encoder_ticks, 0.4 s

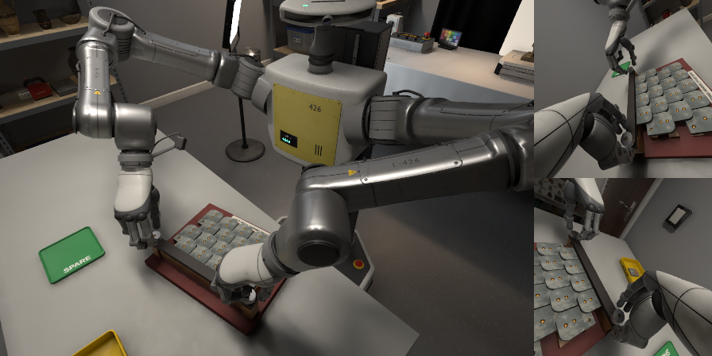R joints 111 60 -102 103 -85 41 -149, 603 -67 88, 1 0 -100, 80 60 0, 32, tips 15 27 134, 25 74 135, 7 75 135, -11 43 71. L joints 114 78 -108 123 112 -34 -3, 581 190 88, 0 0 -100, -50 87 0, 31, tips 15 -27 134, 26 -75 135, 6 -75 135, -11 -44 71. Torso joints 556. Base. Camera 772 408 589, -58 -50 -64, -63 78 -4
3308,2730,891,3216,1085,2513,351,32,15,27,134,25,74,135,7,75,135,-11,43,71,3340,2930,821,3445,3319,1657,2018,31,15,-27,134,26,-75,135,6,-75,135,-11,-44,71,556,0,0,2048

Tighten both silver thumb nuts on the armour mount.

3305,2728,889,3218,1077,2509,358,31,14,27,134,25,74,136,7,75,135,-11,43,71,3347,2927,801,3448,3317,1673,2015,31,15,-27,134,26,-74,135,6,-74,136,-11,-44,71,556,0,0,2048
